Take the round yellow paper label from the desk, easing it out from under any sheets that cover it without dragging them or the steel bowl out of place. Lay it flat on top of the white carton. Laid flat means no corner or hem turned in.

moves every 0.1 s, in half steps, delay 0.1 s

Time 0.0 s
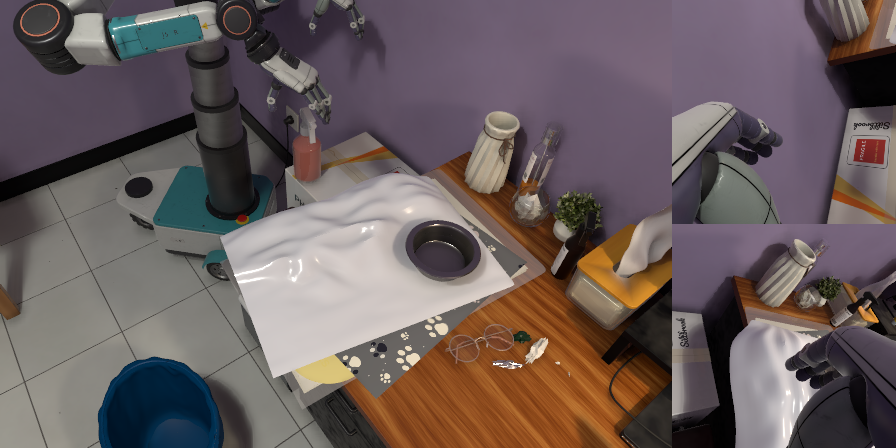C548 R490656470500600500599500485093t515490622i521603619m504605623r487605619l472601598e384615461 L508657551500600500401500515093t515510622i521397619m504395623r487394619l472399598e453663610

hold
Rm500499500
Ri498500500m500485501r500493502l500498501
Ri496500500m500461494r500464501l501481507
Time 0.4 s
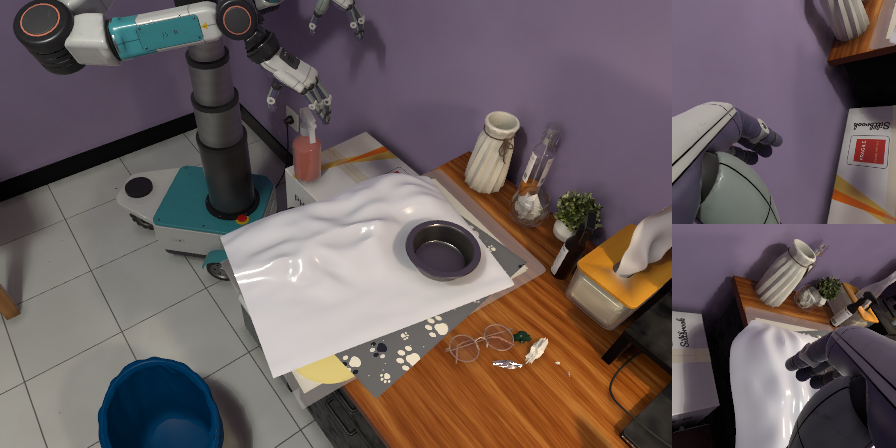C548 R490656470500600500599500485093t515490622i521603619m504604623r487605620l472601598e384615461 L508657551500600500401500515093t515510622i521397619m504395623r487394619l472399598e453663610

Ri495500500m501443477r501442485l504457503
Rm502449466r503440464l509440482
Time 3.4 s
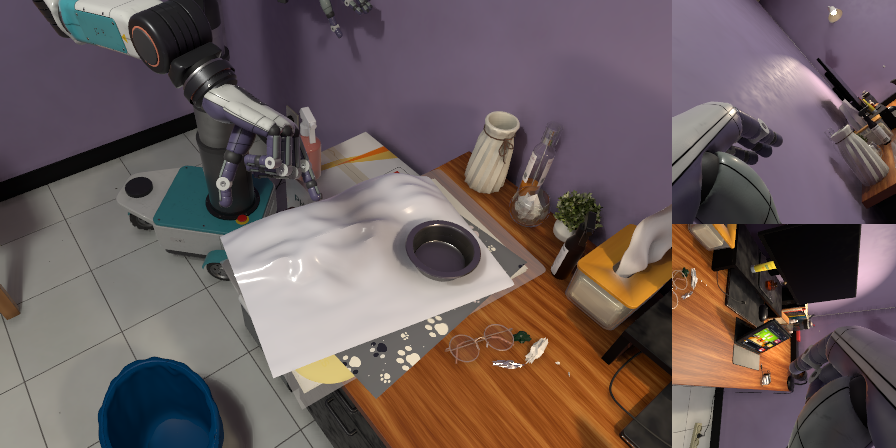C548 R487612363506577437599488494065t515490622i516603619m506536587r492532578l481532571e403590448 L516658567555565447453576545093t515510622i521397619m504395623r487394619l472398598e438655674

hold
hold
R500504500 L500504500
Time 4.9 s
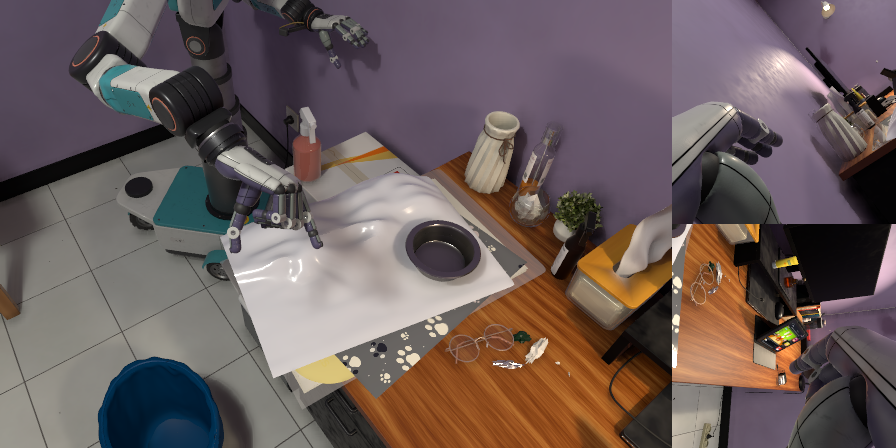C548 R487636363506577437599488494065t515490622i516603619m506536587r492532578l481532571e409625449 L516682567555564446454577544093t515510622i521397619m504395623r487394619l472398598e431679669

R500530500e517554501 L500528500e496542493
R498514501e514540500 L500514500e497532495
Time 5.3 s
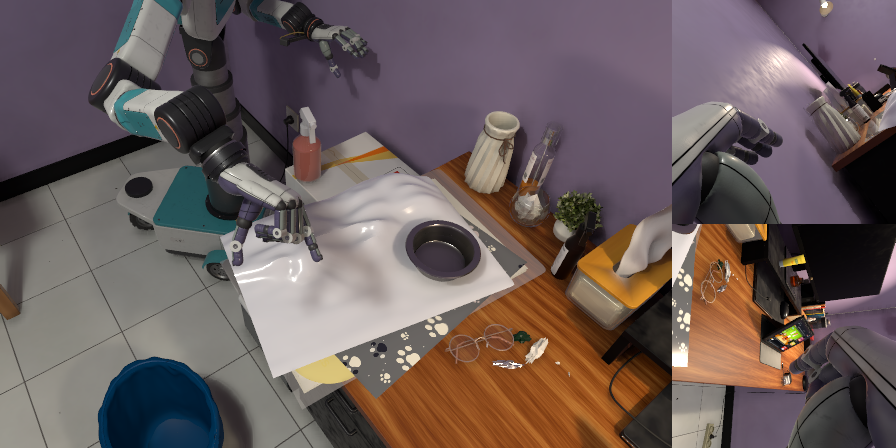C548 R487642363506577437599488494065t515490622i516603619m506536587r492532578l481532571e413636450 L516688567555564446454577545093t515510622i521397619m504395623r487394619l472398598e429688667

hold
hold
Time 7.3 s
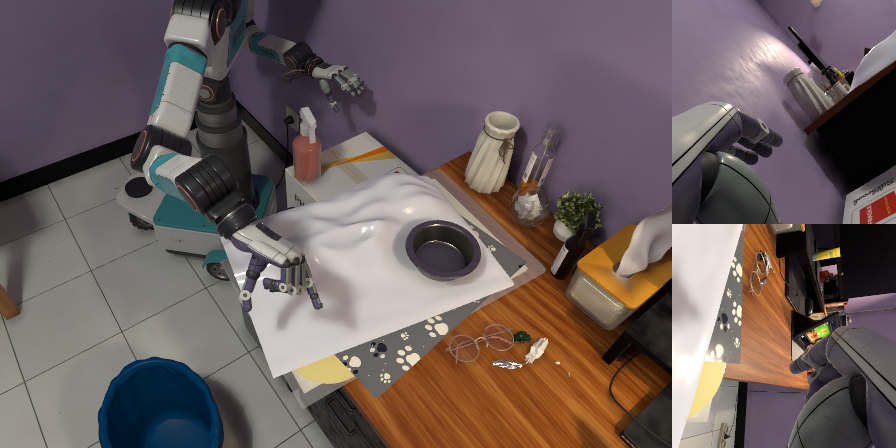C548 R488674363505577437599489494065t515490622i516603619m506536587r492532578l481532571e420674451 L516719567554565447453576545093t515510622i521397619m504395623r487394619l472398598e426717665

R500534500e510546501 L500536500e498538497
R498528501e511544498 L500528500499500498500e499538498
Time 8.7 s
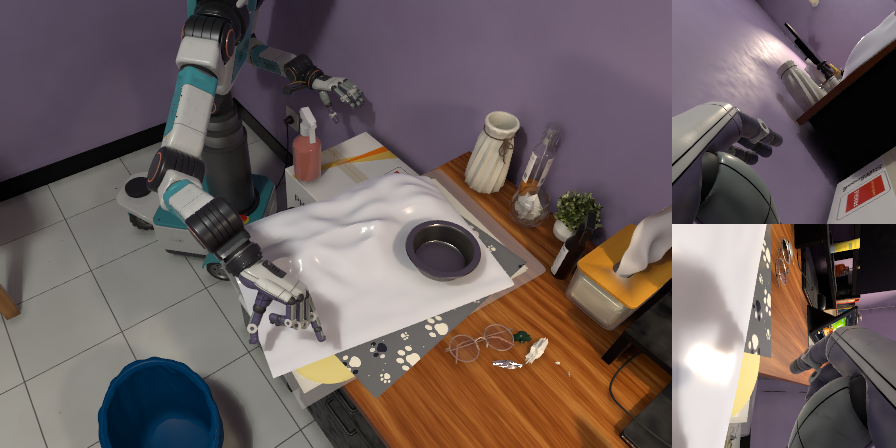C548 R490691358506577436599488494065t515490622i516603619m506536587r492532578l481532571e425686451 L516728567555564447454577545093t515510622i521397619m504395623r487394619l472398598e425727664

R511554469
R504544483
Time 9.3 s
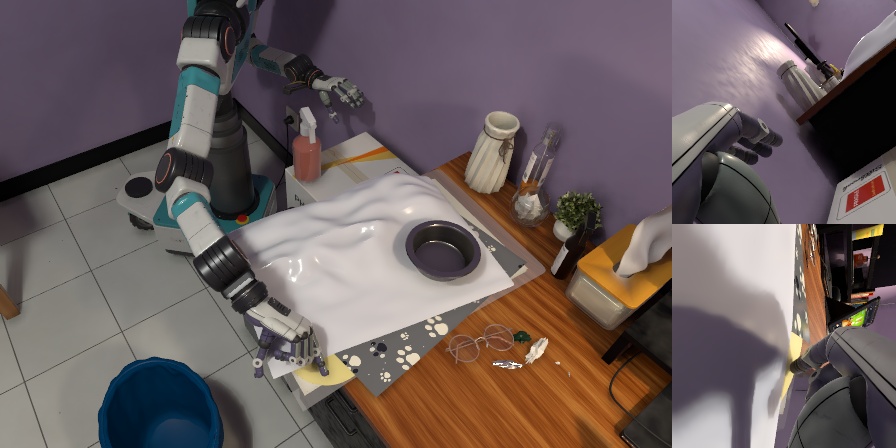C548 R491706351505577437599488494065t515490622i516604618m506536587r492532578l481532571e429686451 L516728567555564447454577545093t515510622i521397619m504395623r487394619l472398598e425727664

R475510490
R474508488
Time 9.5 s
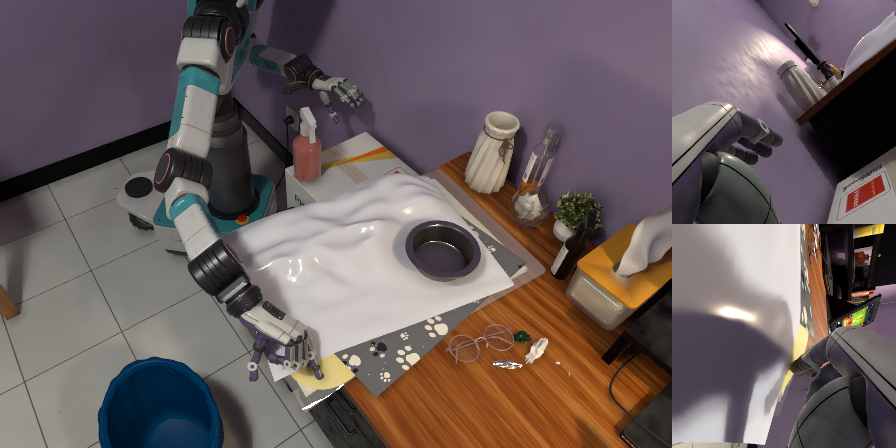C548 R488708350506577437599488494065t515490622i515604618m506536587r492532578l481532571e428686451 L516728567555564447454577545093t515510622i521397619m504395623r487394619l472398598e425727664

R474508488
R474506488500500500500
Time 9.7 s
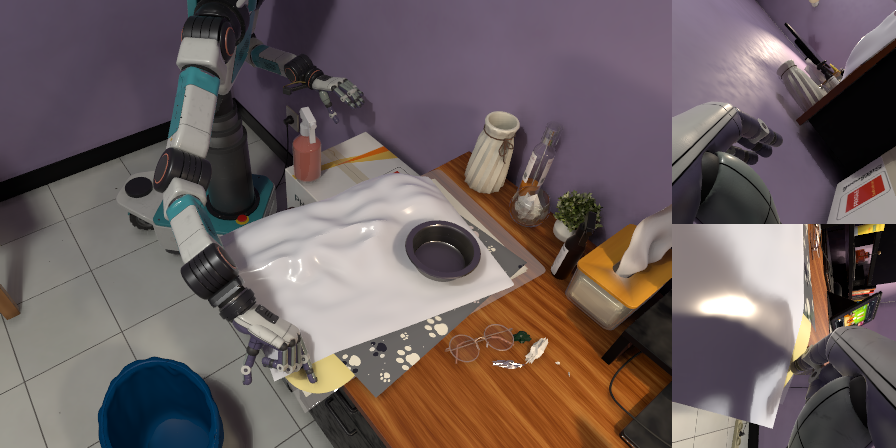C548 R485708349506577437599488494065t515490622i515604618m506536587r492532578l481532571e428686451 L516728567555564447454577545093t515510622i521397619m504395623r487394619l472398598e425727664

R478498490
R488480496
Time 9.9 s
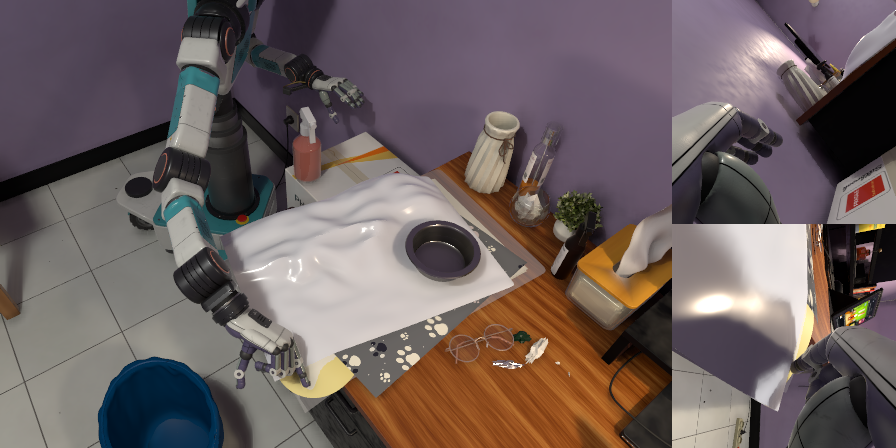C548 R482709347506577437599488494065t515490622i516604618m506536587r492532578l481532571e427686451 L516728567555564447454577545093t515510622i521397619m504395623r487394619l472398598e425727664

R506466501
R536468515
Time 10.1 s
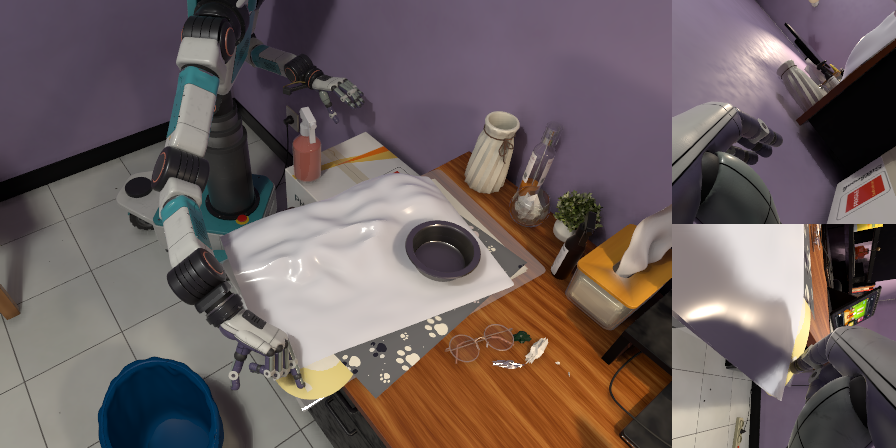C548 R481708347506577437599488494065t515490622i516603618m506536587r492532578l481532571e427685450 L516728567555564447454577545093t515510622i521397619m504395623r487394619l472398598e425727664

R554484525
R547504522
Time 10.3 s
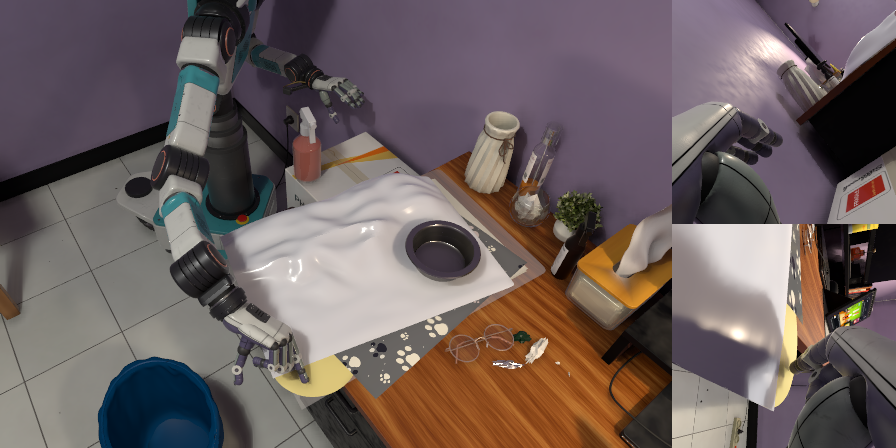C548 R485704348506577437599488494065t515490622i516603619m506536587r492532578l481532571e428684450 L516728567555564447454577545093t515510622i521397619m504395623r487394619l472398598e425727664

R526514512
R501516502
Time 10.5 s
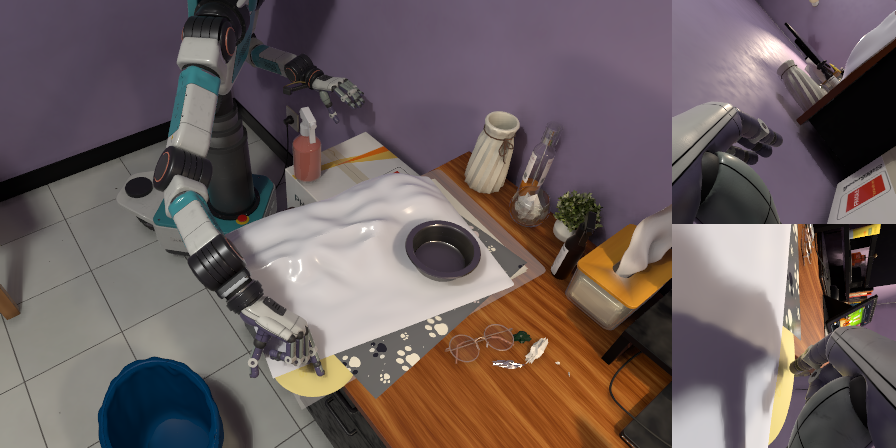C548 R490704351505577437599488494065t515490622i516603619m506536587r492532578l481532571e429685450 L516728567555564447454577545093t515510622i521397619m504395623r487394619l472398598e425727664

R485514495
R478514490
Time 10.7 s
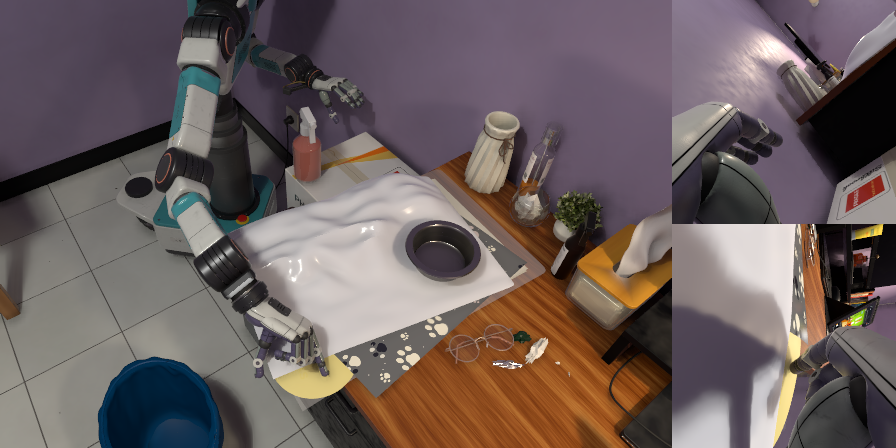C548 R491706351505577437599488494065t515490622i516604618m506536587r492532578l481532571e429686451 L516728567555564447454577545093t515510622i521397619m504395623r487394619l472398598e425727664

R474512488
R474508488
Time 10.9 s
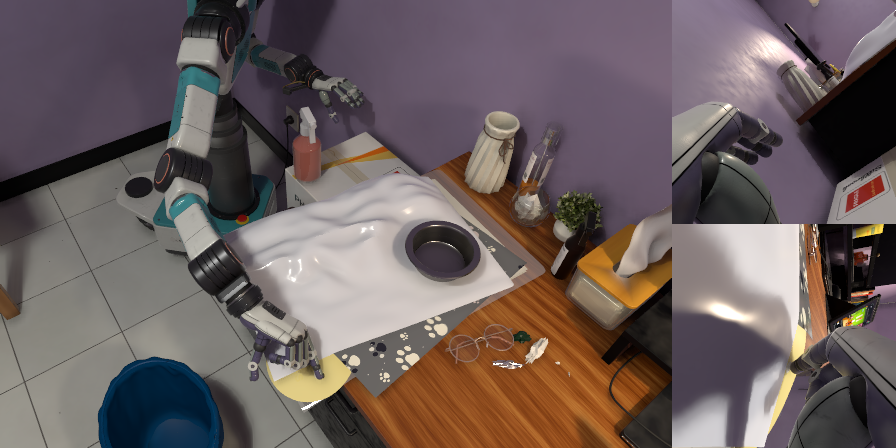C548 R488707350506577437599488494065t515490622i515604618m506536587r492532578l481532571e428686451 L516728567555564447454577545093t515510622i521397619m504395623r487394619l472398598e425727664

R474506488
R475506490
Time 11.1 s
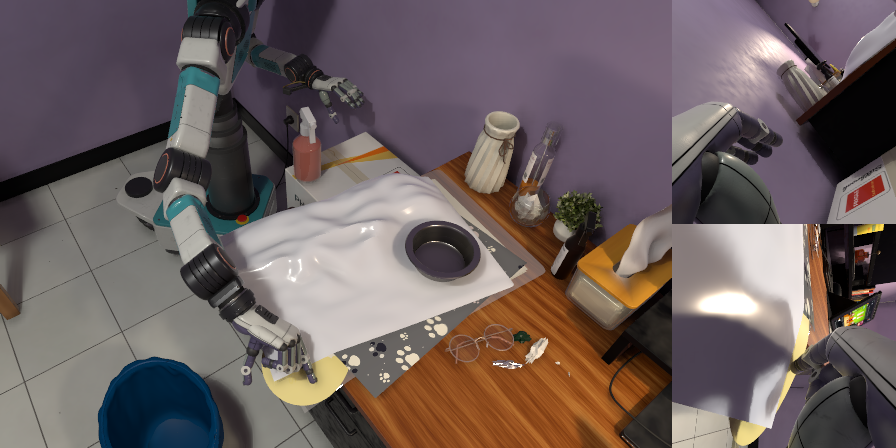C548 R485708349506577437599488494065t515490622i515604618m506536587r492532578l481532571e428686451 L516728567555564447454577545093t515510622i521397619m504395623r487394619l472398598e425727664

R478498490
R487476494
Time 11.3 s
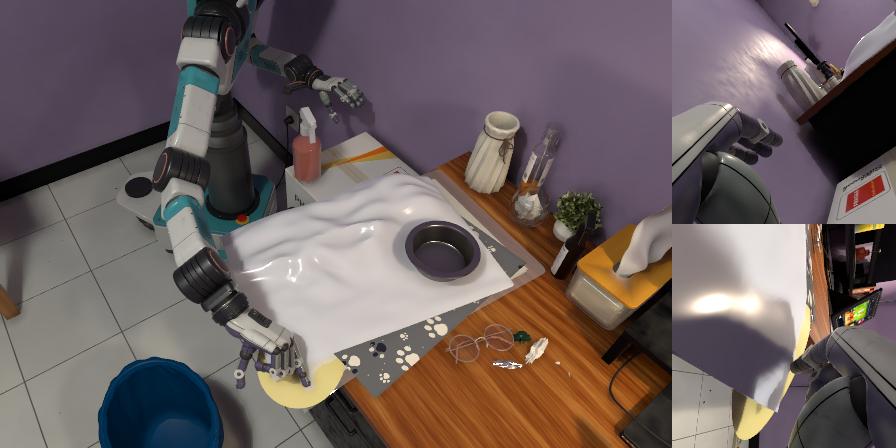C548 R482709348506577437599488494065t515490622i516604618m506536587r492532578l481532571e427686451 L516728567555564447454577545093t515510622i521397619m504395623r487394619l472398598e425727664

R494460499501502497500t500503500i500498501
R491470501504502483500t500506500i500495502
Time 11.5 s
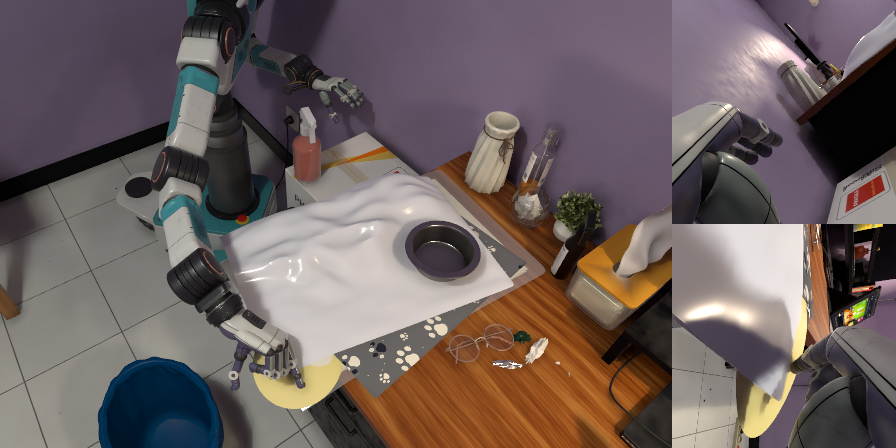C548 R481707347506577437599488494065t515490622i516603619m506536587r492532578l481532571e427684450 L516728567555564447454577545093t515510622i521397619m504395623r487394619l472398598e425727664

R484488501508504471500t500509500i500492502
R484498501510504468500t500510500i499490503
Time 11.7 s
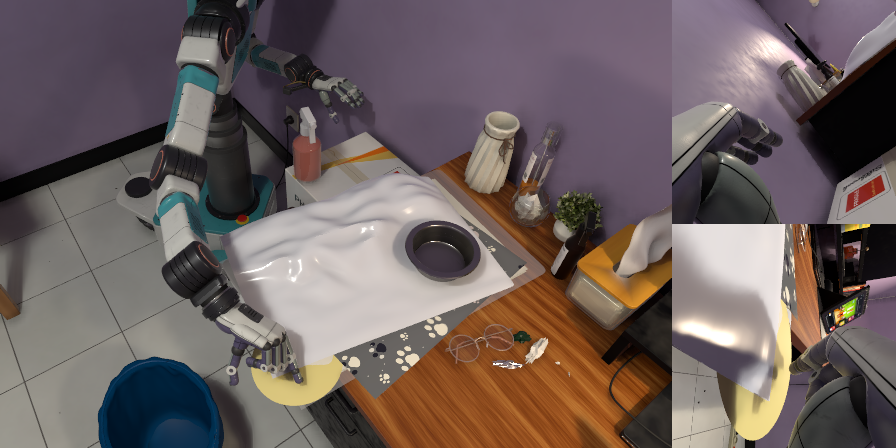C548 R480703347509578438598483493061t515493622i516601619m506536587r492532578l481532571e426684450 L516728567555564447454577545093t515510622i521397619m504395623r487394619l472398598e425727664

R484494501510504468500t500509498i499491500
R482496502510504468500t500511491i500492496
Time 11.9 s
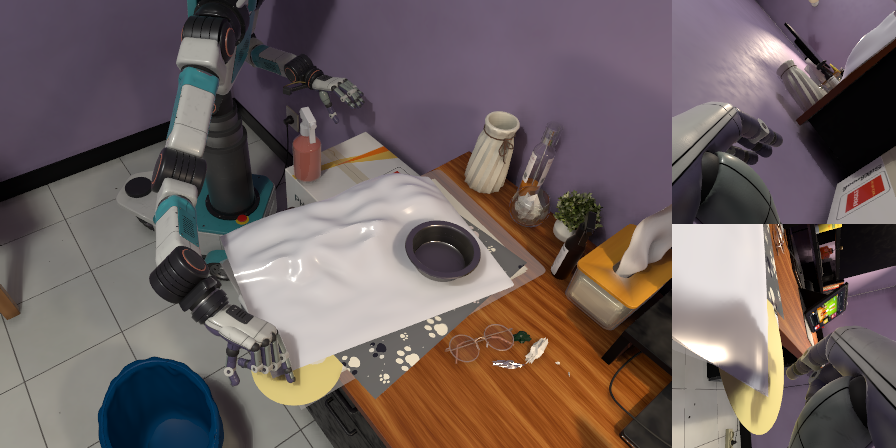C548 R479703347518578441595471491052t515499622i515595621m506536587r492532578l481532571e426686451 L516728567555564447454577545093t515510622i521397619m504395623r487394619l472398598e425727664

R482496502508504467500t500511487i500492490
R483498503508504467500t501509488i501491487
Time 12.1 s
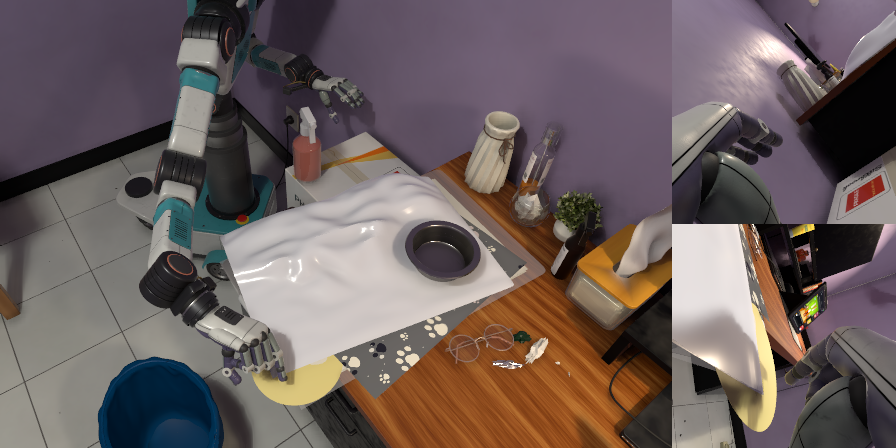C548 R477703347527578443591459488042t515506619i515589620m506536587r492532578l481532571e426688452 L516728567555564447454577545093t515510622i521397619m504395623r487394619l472398598e425727664

R485498502509504469500t501509492i501490488
R484498501510504468500t501509495i501490493
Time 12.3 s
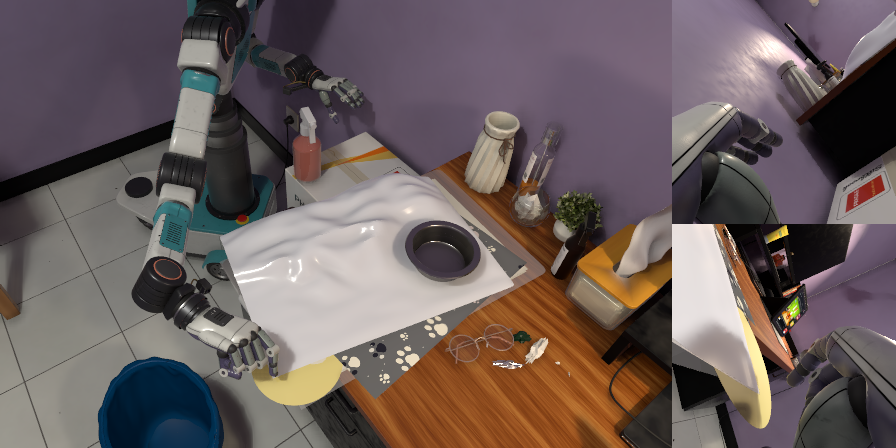C548 R476702348536575445585449486032t516513610i515583612m506536587r492532578l481532571e426691453 L516728567555564447454577545093t515510622i521397619m504395623r487394619l472398598e425727664

R484496501510504468500t500505498i500499500
R482498502509504469500t500509498i501493497m500499498r500499498l501500498
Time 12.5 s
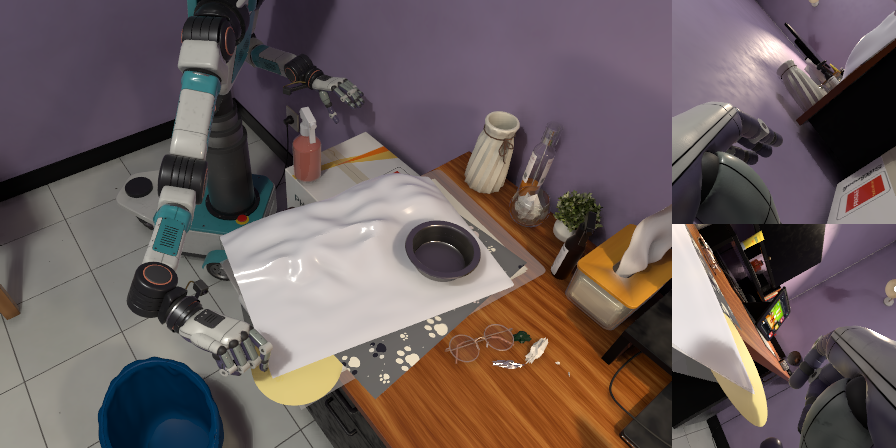C548 R474702348545572447577439482023t516518607i516577606m506536587r492532578l481532571e427692454 L516728567555564447454577545093t515510622i521397619m504395623r487394619l472398598e425727664

R485498502509504469500t500501499i500497499m499500500r499500500l501500500
R485498502510506468500t501502498i500499498m500500501
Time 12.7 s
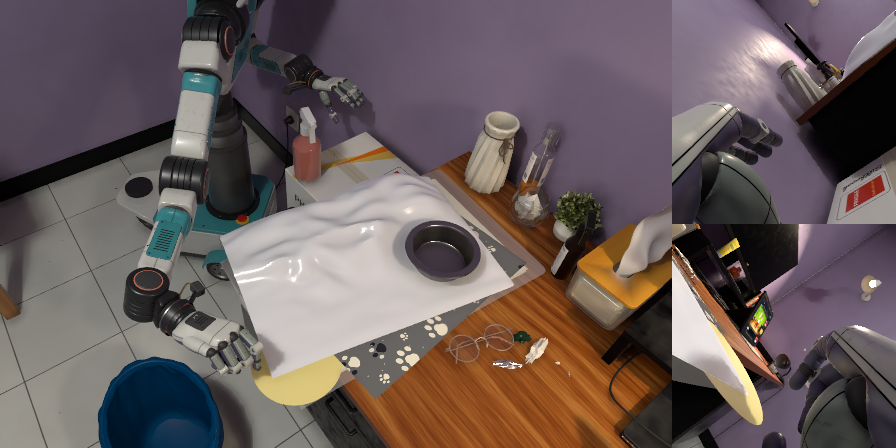C548 R473702348553568449569431479019t516522606i516576607m506536586r492531578l482532570e427693454 L516728567555564447454577545093t515510622i521397619m504395623r487394619l472398598e425727664

R484498501510506468500t501500499i500499500r500500501
R484498501508504467500t500505499i501492498m500500499r500500498l501500499
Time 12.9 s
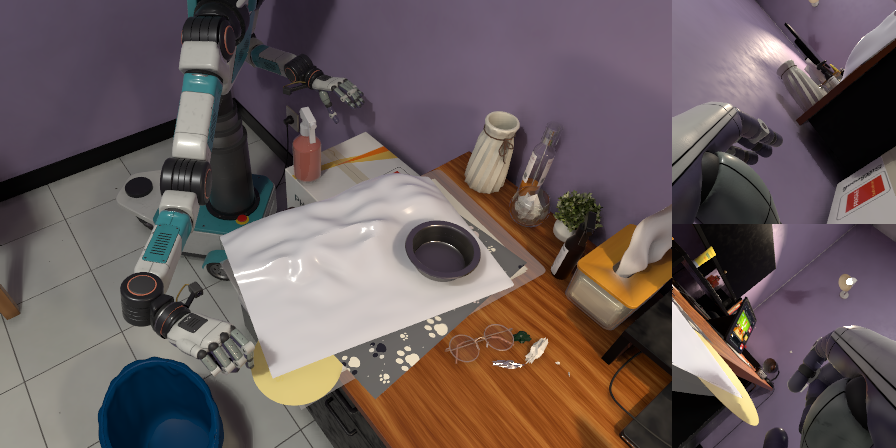C548 R471701349560563451559424475016t517523605i517573605m506536586r491531578l482532570e428695455 L516728567555564447454577545093t515510622i521397619m504395623r487394619l472398598e425727664

R485498502508504467500t500499500i500500501m500500499r500500499l501500500
R485498502510504468500t500499500i500500501m500501500l500500501
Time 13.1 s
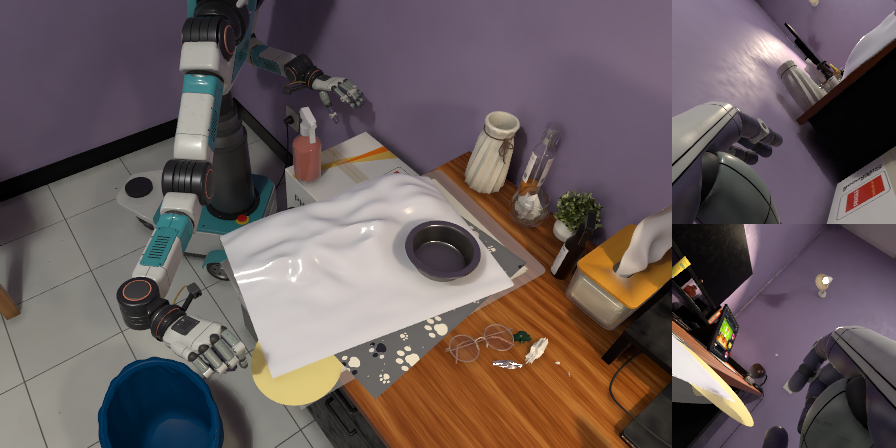C548 R470701349567556451549418471014t517525604i517571605m506536587r491531578l482532570e429696456 L516728567555564447454577545093t515510622i521397619m504395623r487394619l472398598e425727664

R485498502510504468500m500500501
R485498502509504469500m500500501
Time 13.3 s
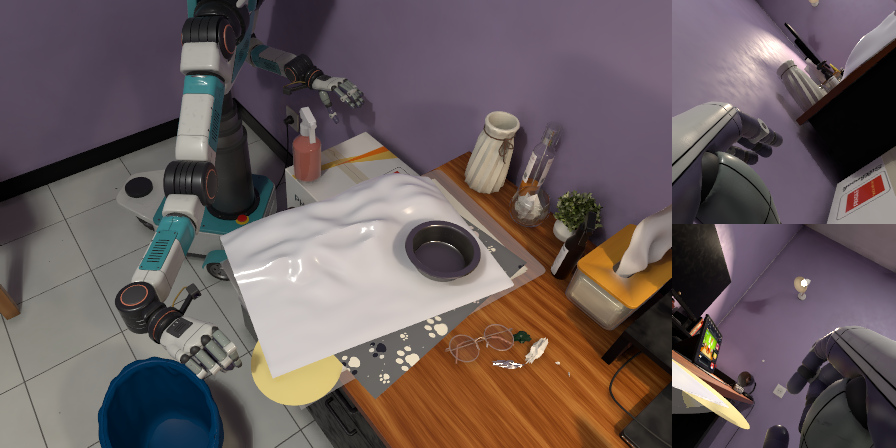C548 R468701349573549452538413467015t517524604i517571605m506536586r491531578l482532570e430697456 L516728567555564447454577545093t515510622i521397619m504395623r487394619l472398598e425727664

R488500503506504472500
R492500503504502483500
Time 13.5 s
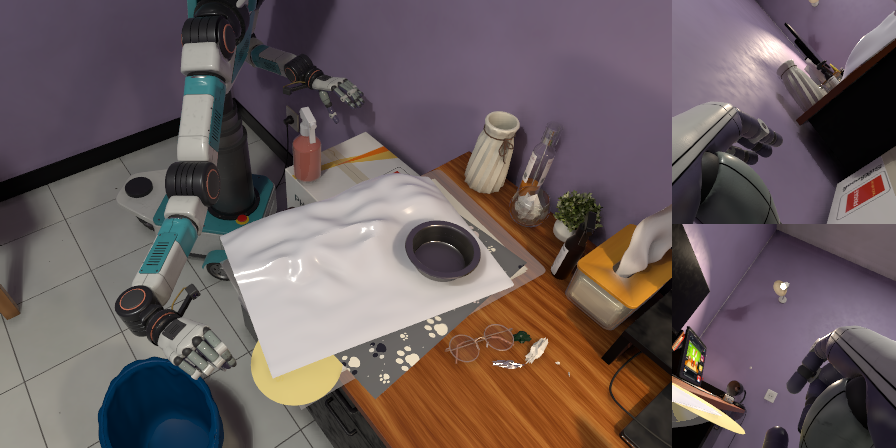C548 R467700349578542453526410464015t517524604i517571606m506536587r491532578l481532571e431698457 L516728567555564447454577545093t515510622i521397619m504395623r487394619l472398598e425727664

hold
hold
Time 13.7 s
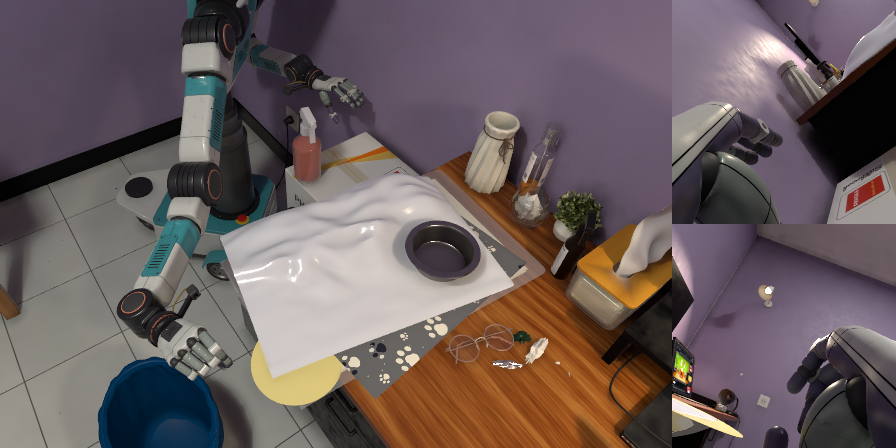C548 R466700349580537453520409462015t517524604i517571606m506536587r491532578l481532571e431699458 L516728567555564447454577545093t515510622i521397619m504395623r487394619l472398598e425727664

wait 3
R500498500
hold
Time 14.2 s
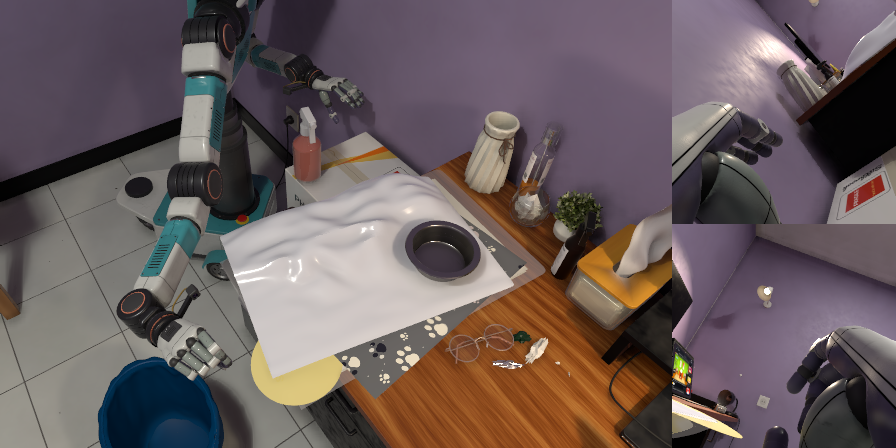C548 R466700349580537453520409462015t517524604i517571606m506536587r491532578l481532571e431699458 L516728567555564447454577545093t515510622i521397619m504395623r487394619l472398598e425727664

hold
R515516502
R532532501
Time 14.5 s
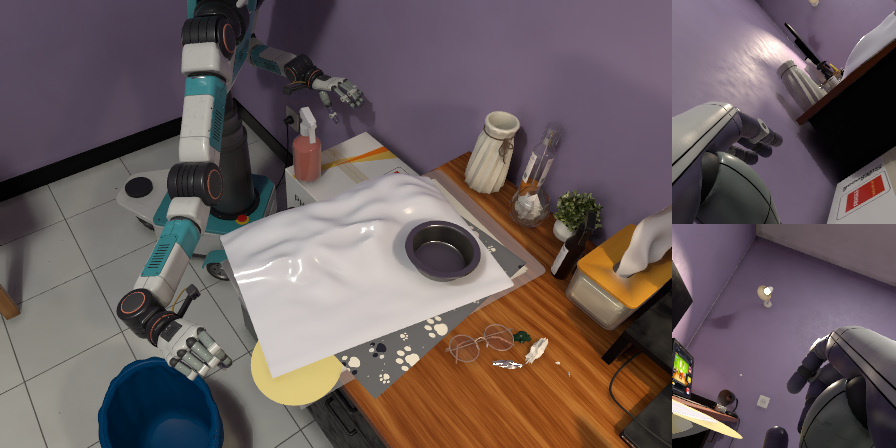C548 R466700349580537453520409462015t517524604i517571606m506536587r491532578l481532571e431699457 L516728567555564447454577545093t515510622i521397619m504395623r487394619l472398598e425727664

R539532502
R539520502
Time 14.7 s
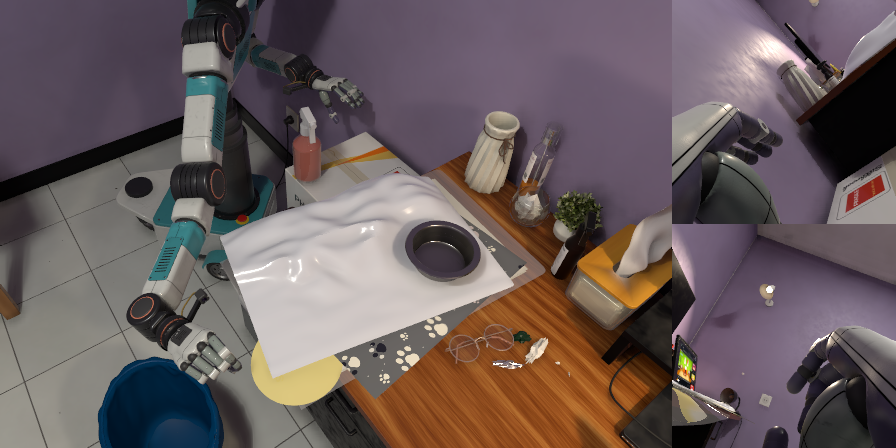C548 R471705350580537453520409462015t517524604i517571606m506536587r491532578l481532571e433699457 L516728567555564447454577545093t515510622i521397619m504395623r487394619l472398598e425727664

R538512504
R533506503
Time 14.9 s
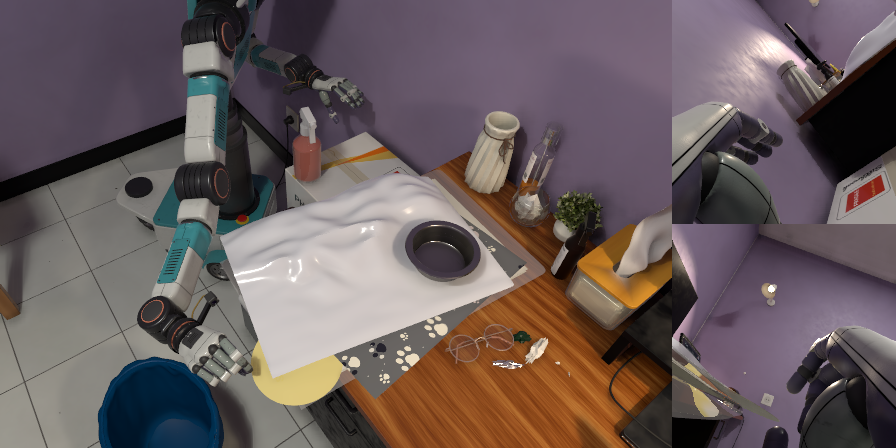C548 R475706350580537453519409462015t517524604i517571606m506536587r491532578l481532571e435699457 L516728567555564447454577545093t515510622i521397619m504395623r487394619l472398598e425727664

R520502502
hold
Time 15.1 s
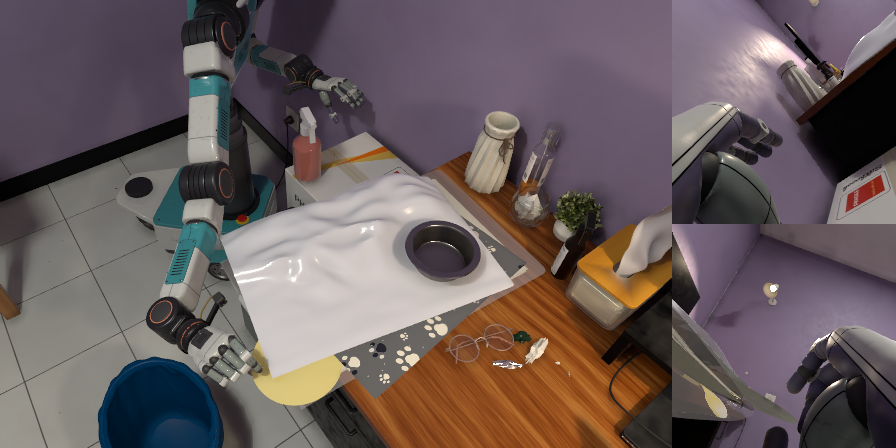C548 R478707350580537453520409462015t517524604i517571606m506536587r491532578l481532571e438699458 L516728567555564447454577545093t515510622i521397619m504395623r487394619l472398598e425727664

hold
Rt500502500i500498500
Rt501505500i501494499
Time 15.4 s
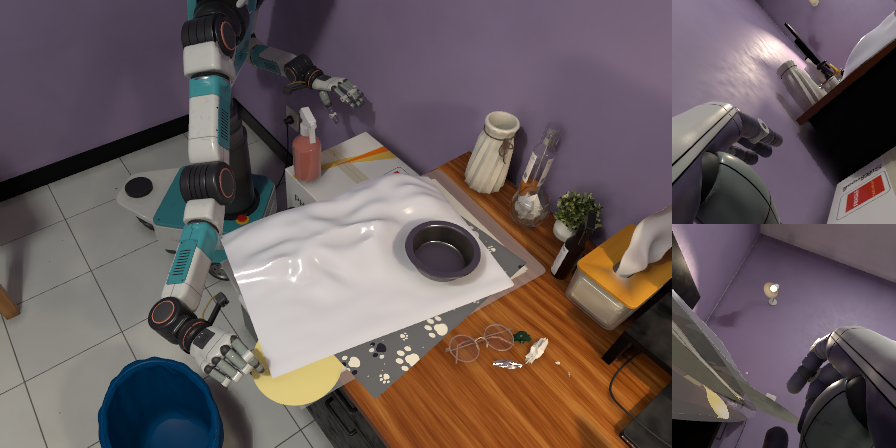C548 R478707350580537453520409462015t517524604i517571606m506536587r491532578l481532571e438699458 L516728567555564447454577545093t515510622i521397619m504395623r487394619l472398598e425727664

hold
Rt500504500i500495499
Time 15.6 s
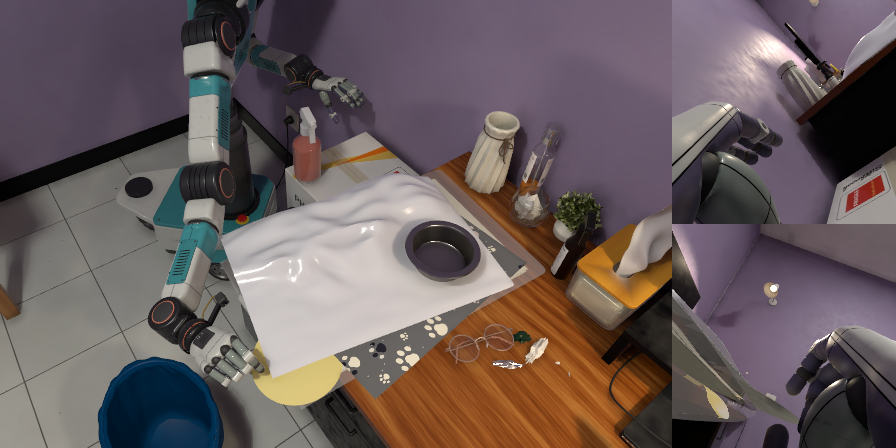C548 R478707350580537453520409462010t518526604i518568605m506536587r491532578l481532571e438699458 L516728567555564447454577545093t515510622i521397619m504395623r487394619l472398598e425727664

Ri501495499
Rt500502500i501495500
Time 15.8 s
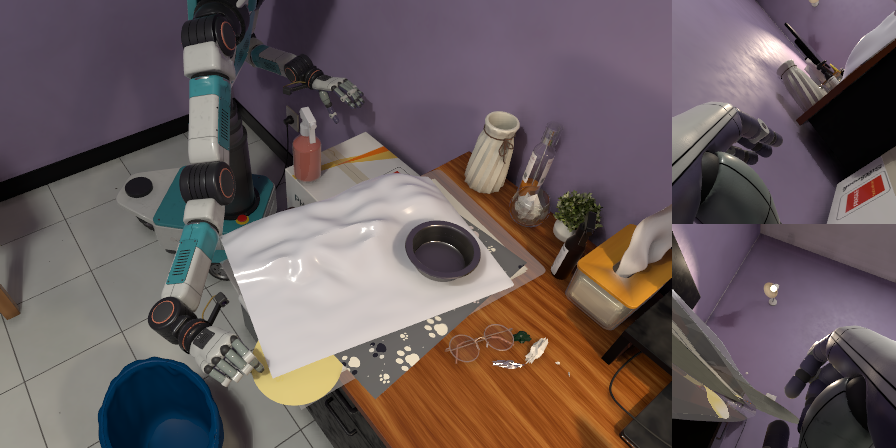C548 R478707350580537453520409462007t518529604i518565605m506536587r491532578l481532571e438699458 L516728567555564447454577545093t515510622i521397619m504395623r487394619l472398598e425727664

Rt500502500i501495500
Rt500503500i500495499
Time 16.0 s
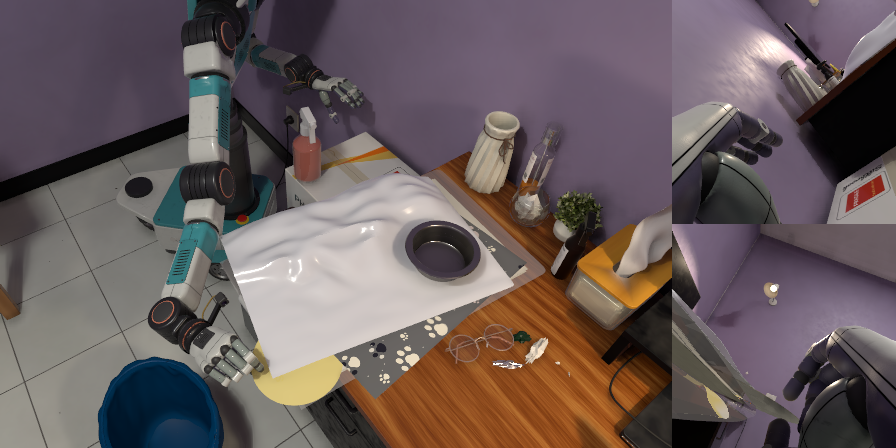C548 R478707350580537453520409462004t518530604i519562605m506536587r491532578l481532571e438699458 L516728567555564447454577545093t515510622i521397619m504395623r487394619l472398598e425727664

Rt500504500i500495499
Rt500504500i501495499
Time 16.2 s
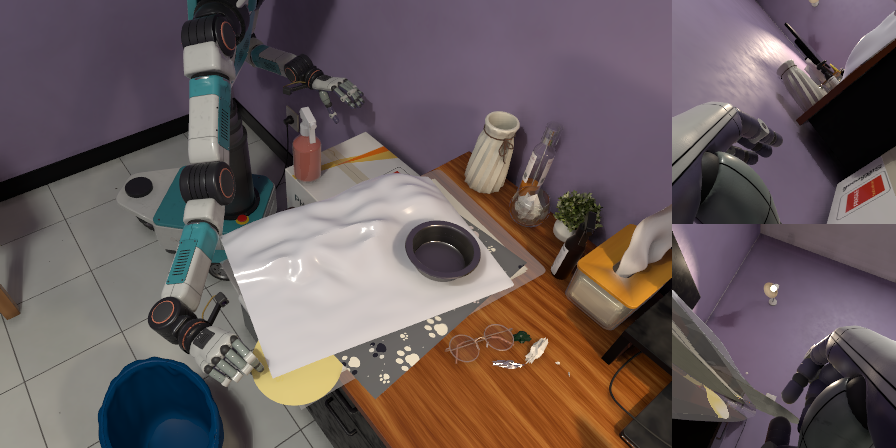C548 R478707350580537453520409462001t517532604i519559604m506536587r491532578l481532571e438699458 L516728567555564447454577545093t515510622i521397619m504395623r487394619l472398598e425727664

Rt500504500i501495499
Rt500504500i501496499
